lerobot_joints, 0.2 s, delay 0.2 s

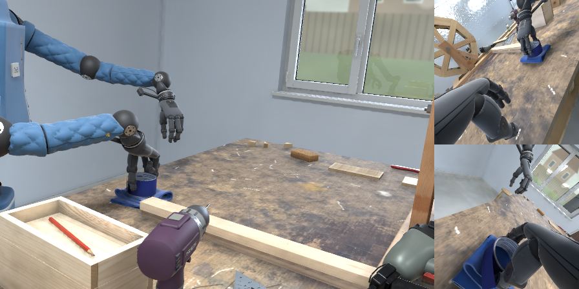R joints 21 36 -23 95 61 -63 -33, 493 -237 61, 3 4 -100, 62 78 5, 72, tips 17 6 124, 28 95 126, 6 93 125, -14 43 56. L joints 66 18 -64 55 85 -59 -44, 615 81 125, 0 -1 -100, -36 93 0, 42, tips 17 -17 124, 26 -76 125, 6 -76 125, -13 -41 67. Torso joints 433. Camera 386 -1413 453, 26 94 -22, 97 -25 7
{"right_j1.pos": 21.2, "right_j2.pos": 35.9, "right_j3.pos": -23.3, "right_j4.pos": 95.1, "right_j5.pos": 60.8, "right_j6.pos": -63.5, "right_j7.pos": -33.2, "right_grip.pos": 74, "right_thumb_x.pos": 16.5, "right_thumb_y.pos": 5.9, "right_thumb_z.pos": 123.9, "right_index_x.pos": 28.0, "right_index_y.pos": 95.1, "right_index_z.pos": 125.6, "right_middle_x.pos": 5.6, "right_middle_y.pos": 92.8, "right_middle_z.pos": 124.5, "right_ring_x.pos": -13.6, "right_ring_y.pos": 43.3, "right_ring_z.pos": 55.9, "left_j1.pos": 65.6, "left_j2.pos": 17.5, "left_j3.pos": -64.2, "left_j4.pos": 55.1, "left_j5.pos": 84.6, "left_j6.pos": -59.3, "left_j7.pos": -44.4, "left_grip.pos": 44, "left_thumb_x.pos": 17.1, "left_thumb_y.pos": -17.0, "left_thumb_z.pos": 123.5, "left_index_x.pos": 26.2, "left_index_y.pos": -75.6, "left_index_z.pos": 124.7, "left_middle_x.pos": 5.6, "left_middle_y.pos": -75.8, "left_middle_z.pos": 124.7, "left_ring_x.pos": -13.1, "left_ring_y.pos": -40.6, "left_ring_z.pos": 67.1, "t1.pos": 433.5}

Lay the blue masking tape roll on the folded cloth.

{"right_j1.pos": 20.5, "right_j2.pos": 36.2, "right_j3.pos": -23.1, "right_j4.pos": 94.9, "right_j5.pos": 61.2, "right_j6.pos": -62.8, "right_j7.pos": -33.8, "right_grip.pos": 58, "right_thumb_x.pos": 16.4, "right_thumb_y.pos": 20.8, "right_thumb_z.pos": 122.9, "right_index_x.pos": 29.0, "right_index_y.pos": 92.2, "right_index_z.pos": 125.8, "right_middle_x.pos": 4.6, "right_middle_y.pos": 82.6, "right_middle_z.pos": 123.6, "right_ring_x.pos": -13.4, "right_ring_y.pos": 43.3, "right_ring_z.pos": 56.0, "left_j1.pos": 65.7, "left_j2.pos": 17.5, "left_j3.pos": -64.2, "left_j4.pos": 55.1, "left_j5.pos": 84.6, "left_j6.pos": -59.3, "left_j7.pos": -44.4, "left_grip.pos": 44, "left_thumb_x.pos": 17.0, "left_thumb_y.pos": -17.2, "left_thumb_z.pos": 123.5, "left_index_x.pos": 26.3, "left_index_y.pos": -75.7, "left_index_z.pos": 124.7, "left_middle_x.pos": 5.6, "left_middle_y.pos": -75.9, "left_middle_z.pos": 124.7, "left_ring_x.pos": -13.2, "left_ring_y.pos": -40.6, "left_ring_z.pos": 67.2, "t1.pos": 433.5}
